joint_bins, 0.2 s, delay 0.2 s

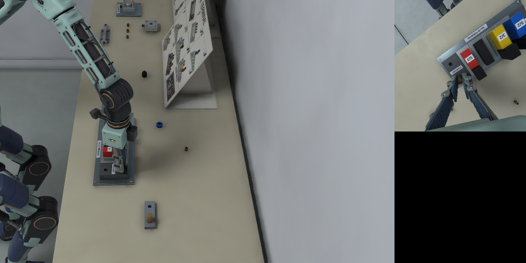R joints 22 41 -22 100 21 44 159, 422 -315 63, -1 1 -100, 56 83 0, 14. Torso joints 330. Camera 274 -1237 1157, 27 65 -71, 94 -32 7

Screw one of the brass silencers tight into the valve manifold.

128 128 128 128 128 128 128 47 128
